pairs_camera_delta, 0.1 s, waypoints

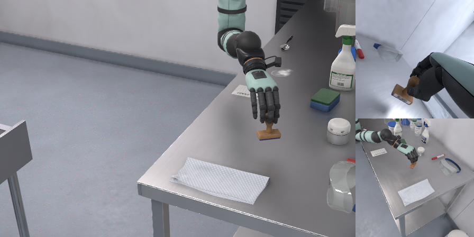R 252 -2 1502, 10 99 9, 14 8 -99, 23, tips 14 26 124, 22 64 126, 5 65 125, -12 58 122, -30 58 110. Base. Camera 861, -2 -87 -50

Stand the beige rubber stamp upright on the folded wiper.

position x=-17 y=+10 z=-18 rotation rx=+0.1 ry=+1.9 rz=+1.2 grip=-14 thumb thumb_x=+3 thumb_y=+17 thumb_z=-5 index index_x=-1 index_y=-12 index_z=-4 middle middle_x=+0 middle_y=-5 middle_z=-2 ring ring_x=+0 ring_y=+0 ring_z=+0 little little_x=+0 little_y=+0 little_z=+0 | base forward=+0 left=+0 turn_left=+0.0
